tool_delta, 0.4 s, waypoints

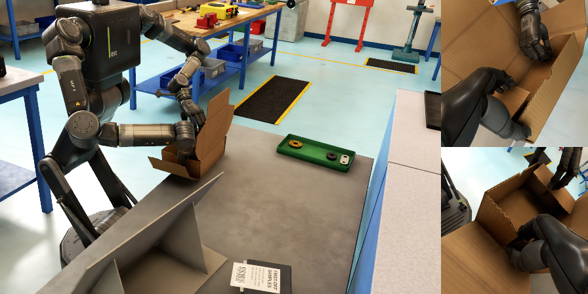R -73 759 1255, -1 100 -2, 18 2 98, 0, tips 19 45 121, 20 58 125, 4 54 123, -12 54 122, -28 56 109. L -63 700 1453, 17 95 -27, -51 32 80, 80, tips 14 1 124, 21 -94 125, 4 -95 125, -13 -95 121, -27 -95 107. Base. Camera 776, 4 46 89, 100 -8 0

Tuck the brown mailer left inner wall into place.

R503500514501501500500t500519491i500486495m500496499r500500500l500500500 L500502516478501504497t499498501i500500500m500502500r500500500l500500500 B500500500
